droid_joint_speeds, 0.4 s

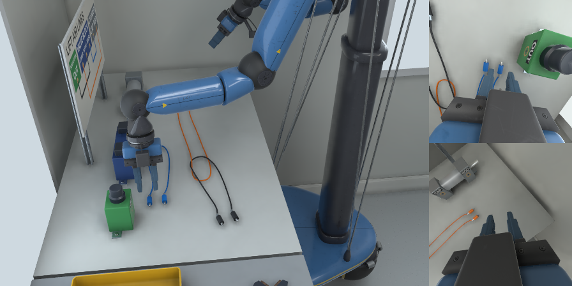R joints -21 -32 139 -24 -77 40, 351 -208 186, 58 -21 -79, -34 -94 0, 30. L joints 23 20 72 -10 -90 77, 508 442 60, -4 17 -99, 98 19 0, 30. Torso joints 791. Base. Camera 279 1313 810, 5 -82 -58, -100 -4 -3

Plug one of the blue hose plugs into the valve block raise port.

[0.00, 0.00, 0.00, 0.00, 0.00, 0.00, 0.68, -0.02, 0.04, -0.34, 0.00, 0.29, 0.07, 0.69, 0.000, 0.000, 0.000, 0.000]
